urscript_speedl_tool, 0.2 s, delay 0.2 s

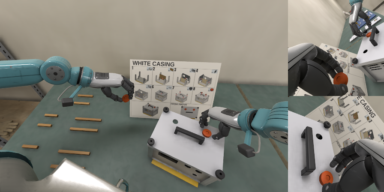R 235 420 223, 0 100 0, -40 0 92, 36, tips 15 21 125, 24 72 126, 6 72 125. L -71 353 320, 36 93 9, -90 38 -22, 22, tips 15 -28 124, 23 -66 125, 6 -66 125. Base. Head 23 47. Camera 1441, 0 73 68, 100 0 0

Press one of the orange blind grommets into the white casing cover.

speedl(in_tool([0.000, 0.000, 0.033, 0.00, 0.00, 0.00]), a=5) # right
rq_move(156) # right
set_thumb([0.000, 0.000, 0.000]) # right
set_index([0.000, 0.000, 0.000]) # right
set_middle([0.000, 0.000, 0.000]) # right
speedl(in_tool([0.000, 0.000, 0.000, 0.00, 0.00, 0.00]), a=5) # left
rq_move(237) # left
set_thumb([0.000, 0.000, 0.000]) # left
set_index([0.000, 0.000, 0.000]) # left
set_middle([0.000, 0.000, 0.000]) # left
set_base([0.000, 0.000, 0.00])
set_head([0.00, 0.00])
